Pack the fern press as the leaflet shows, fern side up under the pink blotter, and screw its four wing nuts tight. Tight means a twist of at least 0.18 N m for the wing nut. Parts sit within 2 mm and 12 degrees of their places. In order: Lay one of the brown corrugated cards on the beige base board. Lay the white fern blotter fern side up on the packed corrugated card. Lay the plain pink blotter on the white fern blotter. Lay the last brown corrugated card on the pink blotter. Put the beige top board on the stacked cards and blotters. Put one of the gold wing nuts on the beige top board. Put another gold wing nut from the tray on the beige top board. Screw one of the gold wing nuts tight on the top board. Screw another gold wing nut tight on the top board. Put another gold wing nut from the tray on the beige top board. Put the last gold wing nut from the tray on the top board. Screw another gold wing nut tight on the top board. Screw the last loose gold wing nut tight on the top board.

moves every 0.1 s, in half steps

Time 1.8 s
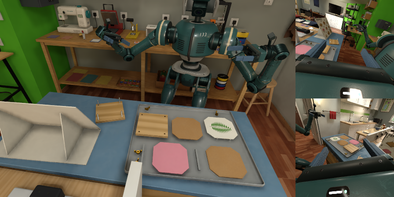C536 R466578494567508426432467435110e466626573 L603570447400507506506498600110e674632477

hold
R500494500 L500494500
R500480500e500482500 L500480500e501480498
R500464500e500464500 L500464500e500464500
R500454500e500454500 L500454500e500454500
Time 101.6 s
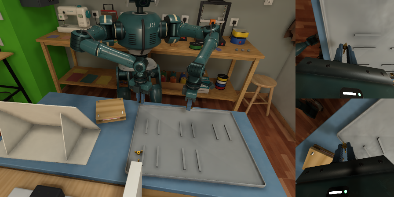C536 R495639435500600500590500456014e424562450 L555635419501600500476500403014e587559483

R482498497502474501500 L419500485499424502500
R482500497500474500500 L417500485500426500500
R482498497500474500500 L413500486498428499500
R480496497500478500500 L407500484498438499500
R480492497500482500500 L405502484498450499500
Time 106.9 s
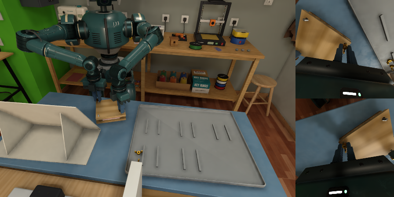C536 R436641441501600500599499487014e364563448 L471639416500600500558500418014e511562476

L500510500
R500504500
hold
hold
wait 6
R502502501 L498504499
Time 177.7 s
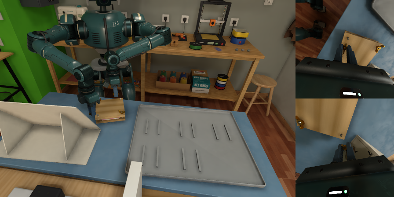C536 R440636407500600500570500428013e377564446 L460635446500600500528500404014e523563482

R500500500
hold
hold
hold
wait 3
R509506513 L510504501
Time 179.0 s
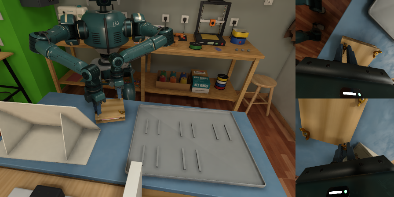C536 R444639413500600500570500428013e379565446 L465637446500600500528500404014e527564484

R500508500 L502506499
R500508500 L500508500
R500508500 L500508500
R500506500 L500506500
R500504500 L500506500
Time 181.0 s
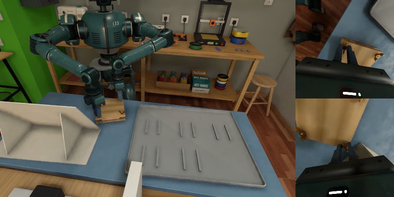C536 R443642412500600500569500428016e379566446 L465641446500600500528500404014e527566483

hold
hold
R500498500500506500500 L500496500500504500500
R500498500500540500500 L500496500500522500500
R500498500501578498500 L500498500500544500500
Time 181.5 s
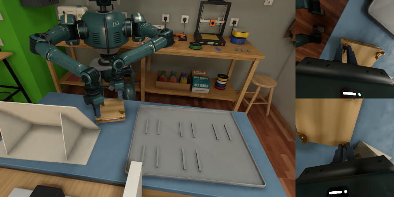C536 R443642412500600500555500417013e379566446 L465640446500600500518500402014e527566483

R502498499499598498500 L500500500500554500500
R501498498499602498500 L500498500500556500500
R500498500499602498500e502488501 L499498502500556500500
R500498500501604498500 L499500502500560500500
R500498500501610498500 L499500502500582500500
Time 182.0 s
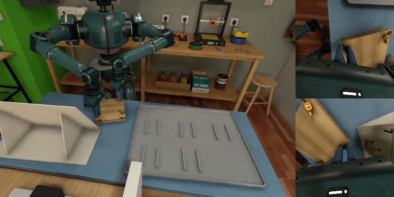C536 R443642412500600501467500406013e379564446 L465640446500600500465500406013e527566484

R500500500499616498500 L500500500502606501500
R501498498499618498500 L500500500502616501500
R499498498501620498500e506486502 L500500500500618500500
R501498498501622498500 L500500500500620500500
R500498500499620498500 L499500502500620500500
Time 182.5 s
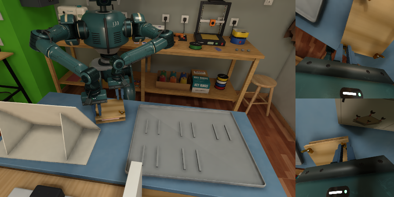C536 R443642412500600500402500482013e380562447 L465640446500600500402500482013e528568484

R498498499499620498500 L499500502500622500500e500498500
R498498499501620498500 L499500502500622500500
R501498498501620498500 L500500500500620500500
R501498498501620498500 L500500500502620501500
R501498498499620498500 L500500500502620501500
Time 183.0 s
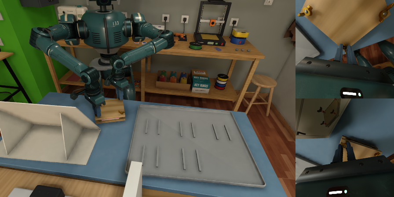C536 R443642412500600500437500578013e381560447 L465640446500600500437500578013e528568484

R500498500499612498539 L499500502500610500539
R500496500500562500500 L499498502
R499496502502502501500 L500496500500502500500
R500498500499442502500 L501496498500442500500e498488499
R498500501499402502500e496504499 L500498500500404500500
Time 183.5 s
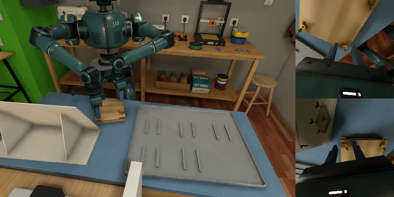C536 R443641412500600500447500585050e382559447 L465640446500600500447500585048e528568484

R499500502499382502500 L500498500500384500500
R500498500501378502500 L500498500500378500500
R500500500501378502500 L500500500500376500500
R500502500499378502500 L500500500500378500500
R499502502499378502500 L500500500500380500500
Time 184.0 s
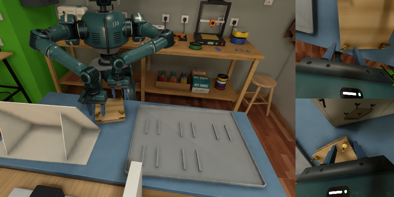C536 R443641412500600500400500493052e380561447 L465640446500600500400500493052e528567484

R500500500499378502500 L500500500500378500500
R500500500499378502500 L500500500500378500500
R500500500499380502500e498504499 L500500500500378500500e498492499
R500502500499378502500 L500502500500378500500
R500502500499378502500 L500502500501378498500
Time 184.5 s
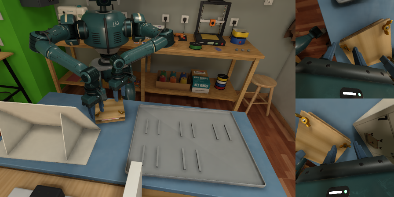C536 R443641412500600500461500408052e379564446 L465640446500600500461500408052e528566484

R500504500499380502500 L500504500501380498500
R500502500499386502500 L500502500500386500500
R500502500499426502500 L500502500498426499500
R500500500
L500500500500496500500
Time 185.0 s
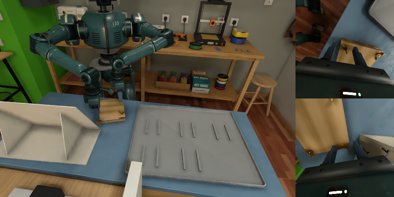C536 R443642412500600500525500403052e379566446 L465640446500600500525500403052e527566484

hold
R500500500500500500460 L500500500500500500460
R500500500500500500460 L500500500500500500460
R500500500500500500460 L500500500500500500463
hold
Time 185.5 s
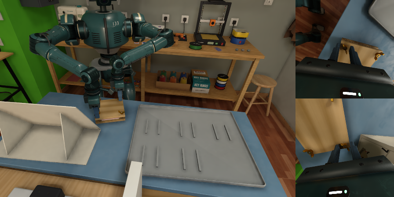C536 R443642412500600500525500403028e379566446 L465640446500600500525500403025e527566484

hold
hold
hold
hold
R500500500500508500500 L500500500500508500500
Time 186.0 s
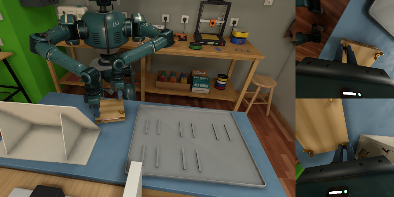C536 R443642412500600500525500403013e379566446 L465640446500600500525500403013e527566484

R500500500501550498500 L500500500500550500500
R500500500501596498500e504488501 L500500500502596501500
R500500500501620498500 L499500502502620501500
R500500500501624498500 L499500502500626500500
R500500500499626498500 L499500502500628500500e500500500
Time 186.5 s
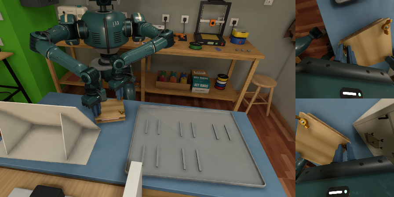C536 R443642412500600500440500420013e380564446 L465640446500600500440500420013e527567484

R500500500499626498500 L499500502500626500500
R500500500501626498500 L501500502500626500500
R500500500501628498500 L501500502500626500500
R501500498499626498500e510486501 L502500501501626498500
R501500498499626498500 L502500501501628498500
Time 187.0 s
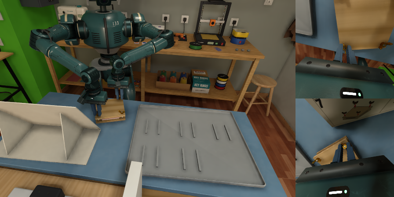C536 R443642412500600500402500520013e381562447 L465640446500600500402500520013e528568484

R501500498499624498500 L502502501502626499500
R501500498501626498500 L502502501502624499500e500498500
R501500498501628498500 L501502502500626500500
R499498498499618498539 L502500501500618500539
hold
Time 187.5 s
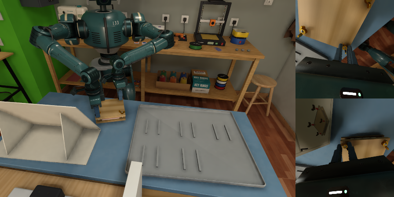C536 R443642412500600500469500595024e382558447 L466640446500600500469500595020e528568484

R500498500500502500500 L500498500500502500500
R500498500502442501500 L498496499500442500500
R500498500499402502500 L498496499500404500500
R500498500499384502500 L498498499500384500500e498492499
R501500502499378502500 L500500500500378500500
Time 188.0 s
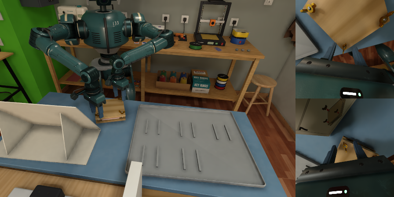C536 R443641412500600500416500555052e381560447 L465640446500600500416500555052e528567484

R499500502499380502500 L500500500500378500500
R500500500499378502500e498502499 L500500500500378500500
R500500500499378504500 L500500500498378499500
R500500500499378504500 L502500501498378499500
R500500500501378502500 L500500500500378500500e498492499
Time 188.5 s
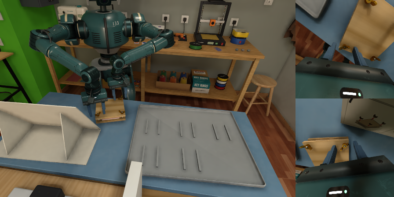C536 R443641412500600500408500461052e380562447 L465640446500600500408500461052e528567484

R498502499501378502500 L500500500500378500500
R500502500499378502500 L500500500500378500500
R499502502499376502500 L500502500500378500500
R502502501499378502500 L500502500500378500500
R500504500501386502500 L500504500500384500500
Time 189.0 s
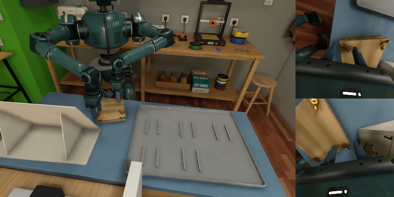C536 R443642412500600500503500400052e379565446 L465640446500600500503500400052e527566484

R500502500499426502500 L500502500500426500500
R500500500 L500500500500472500500
R500500500500496500500 L500500500
hold
hold
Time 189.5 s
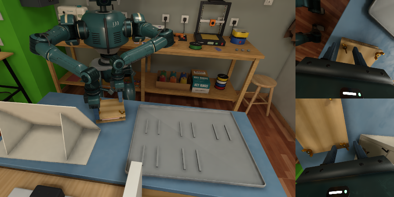C536 R443642412500600500524500403052e379566446 L465640446500600500524500403052e527566484

R502500501500500500460 L500500500500500500460
R502500501500500500460 L500500500500500500460
R500500500500500500463 L500500500500500500460
hold
hold
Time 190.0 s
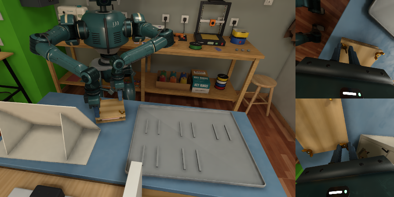C536 R443642412500600500524500403017e379566446 L465640446500600500525500403019e527566484

hold
hold
hold
R500500500500508500500 L500500500500508500500
R500500500501550498500 L500500500500550500500
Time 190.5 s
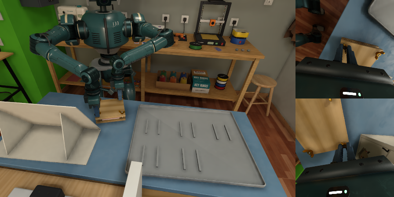C536 R443642412500600500519500402013e379566446 L465640446500600500519500402013e527566484

R500500500501596498500e504486501 L500500500500596500500
R501500498499620498500 L500500500500620500500
R501500498499624498500 L500500500500624500500
R500500500499626498500 L500500500502626501500
R499500498501626498500 L500500500501626498500e498494499
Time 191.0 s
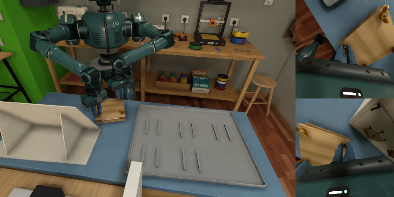C536 R443642412500600500424500435013e380564446 L465640446500600500424500435013e528567484

R499500498501626498500 L500500500500626500500
R499500498501626498500 L500500500500626500500
R501500498499626498500e506484502 L500500500502626501500
R501500498499626498500 L500500500500626500500
R498500499499626498500 L500500500500626500500
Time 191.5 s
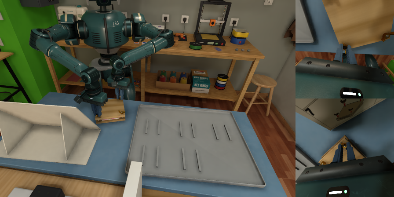C536 R443642412500600500409500541013e381561447 L465640446500600500409500541013e527567484

R498500499501626498500 L500500500500626500500
R498500499501626498500 L499500502500626500500
R501498498501616498539 L499500502500616500539
hold
R500496500500502500500 L500498500500502500500
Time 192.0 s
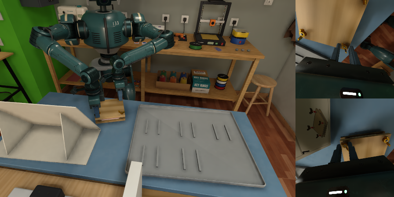C536 R443642412500600500470500595026e382559447 L465640446500600500470500595032e528568484

R499498502499442502500 L500498500500442500500
R500498500499404502500e498500499 L500496500500404500500e494492500
R500500500499384502500 L500498500500384500500
R500500500499378502500 L501500498500378500500
R499500502501378502500 L500500500500378500500
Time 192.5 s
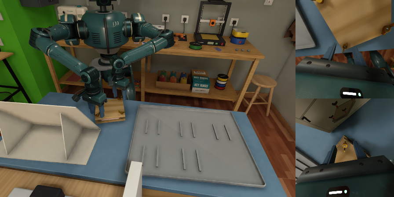C536 R443641412500600500407500536052e381560447 L465640446500600500407500535052e528567484

R500500500501378502500 L500500500500378500500
R500500500499378502500 L500500500500378500500e498490499
R500500500499378502500 L500500500500378500500
R499502502499380502500 L500498500500380500500
R500502500499380502500 L500500500500380500500
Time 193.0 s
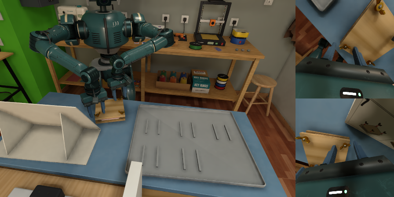C536 R443641412500600500425500434052e380563446 L465640446500600500425500434052e527566484

R500502500499378502500 L500502500498378499500
R500500500499378502500 L500502500498378499500
R500502500499378502500e498506499 L500502500500378500500
R500502500499386502500 L500502500500386500500
R500502500499426502500 L500502500500426500500
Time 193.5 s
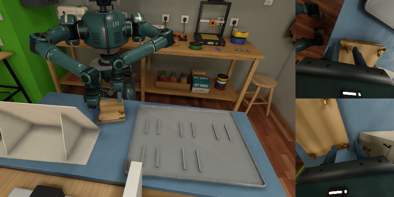C536 R443642412500600500520500402052e379566446 L465640446500600500519500402052e527566484

L500502500500470500500
R500500500500496500500 L500500500
hold
R500500500500500500460 L500500500500502500460
R500500500500500500460 L500500500500502500460
R500500500500500500460 L500500500500500500460
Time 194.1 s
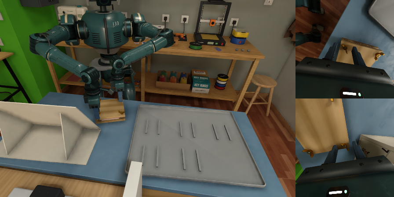C536 R443642412500600500525500403043e379566446 L465640446500600500524500403043e527566484

R500500500500500500468
hold
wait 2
L500500500500500500497
hold
hold
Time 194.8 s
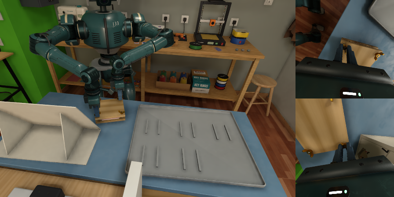C536 R443642412500600500525500403013e379566446 L465640446500600500525500403013e527566484

R500500500500508500500 L500500500500508500500
R500500500500550500500 L500500500500550500500
R500500500501596498500 L500500500502596501500e500500500
R500500500501622498500 L500500500502622501500
R500500500501624498500e508488500 L499502502500626500500
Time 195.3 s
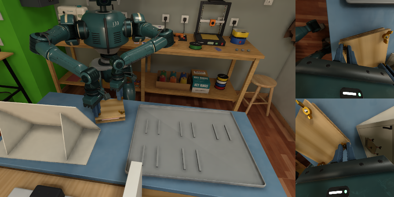C536 R443642412500600500459500409013e379565446 L465640446500600500459500409013e527566484

R500500500499626498500 L499502502500626500500
R500500500499626498500 L499502502500626500500
R500500500499626498500 L499502502500626500500
R501500498501626498500 L499502502500626500500
R501500498501626496500 L501502502502624499500e500500500
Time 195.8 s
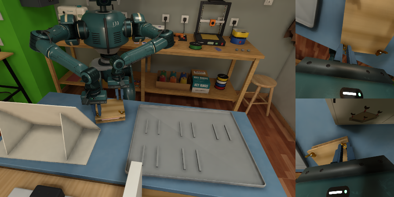C536 R443642412500600500400500497013e380563447 L465640445500600499400500497013e528567484

R501500498499626496500 L501502502502626499500
R501500498499626498500e510480503 L501502502501626498500
R498500499501628498500 L502502501500628500500
R501500498501626498500 L502502501502626501500
R501500498501616498539 L502500501502616499539e500498500
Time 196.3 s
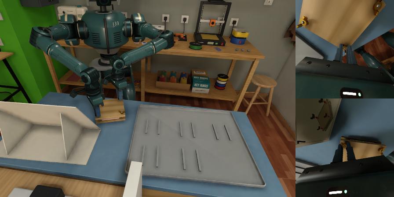C536 R443642412500600500454500589014e382559447 L465640446500600500454500589013e528568484

R501498498
R500496500500502500500 L500498500500502500500
R499498502499442502500 L500498500500442500500
R499498502499402502500 L500496500500404500500
R499500502499384502500 L500498500498384499500
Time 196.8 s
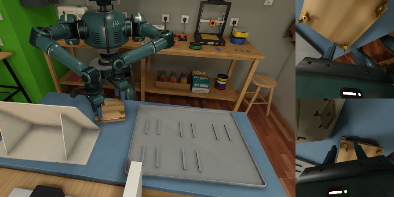C536 R443641412500600500430500572052e382559447 L465640446500600500431500572052e528568484

R500500500499380502500 L500498500498380499500e498490499
R500502500499378504500 L500500500500376500500
R500500500499378504500 L500500500500378500500
R500500500499378502500 L500500500500378500500
R500500500501378502500 L500500500498378499500
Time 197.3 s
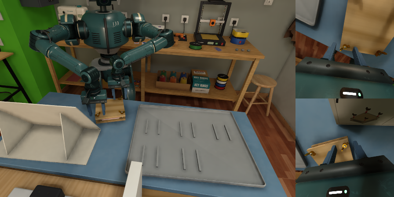C536 R443641412500600500404500472052e380562447 L465640446500600500404500472052e527567484

R500500500501378502500 L500500500500378500500
R500500500499376502500 L500500500500378500500e498492499
R500502500499376502500 L500500500500376500500
R500502500499378502500e498506499 L500502500498376499500
R500502500499378502500 L500504500500378500500
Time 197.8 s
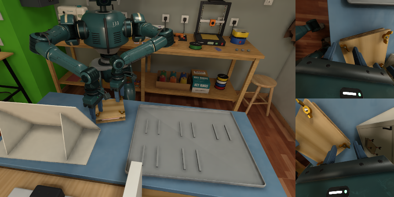C536 R443642412500600500481500402052e379565446 L465640446500600500481500402052e527565484

R500502500499386502500 L500502500500388500500
R500502500499426502500 L500500500500426500500
L500500500
R500500500500496500500
L500500500500500500500
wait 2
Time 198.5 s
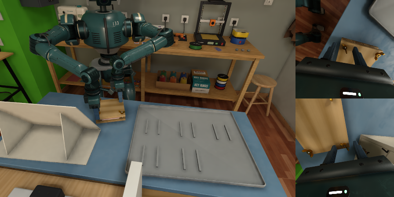C536 R443642412500600500525500403052e379566446 L465640446500600500525500403052e527565484

R500500500500500500460 L500500500500500500460
R500500500500500500460 L500500500500500500460
R500500500500500500460 L500500500500500500462
hold
hold
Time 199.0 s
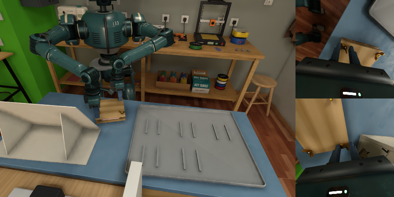C536 R443642412500600500525500403028e379566446 L465640446500600500525500403026e527565484

hold
hold
hold
R500500500500508500500 L500500500500508500500
R500500500500550500500 L500500500500550500500
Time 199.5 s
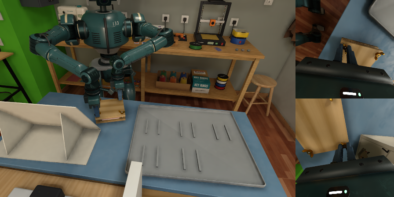C536 R443642412500600500523500403013e379566446 L465640446500600500523500403013e527565484

R500500500501596498500e506490500 L500500500500596500500
R500500500501620498500 L500502500500620500500
R501500498499626498500 L500502500500626500500
R501500498499626498500 L500502500502626501500
R501500498499626498500 L500502500502628501500
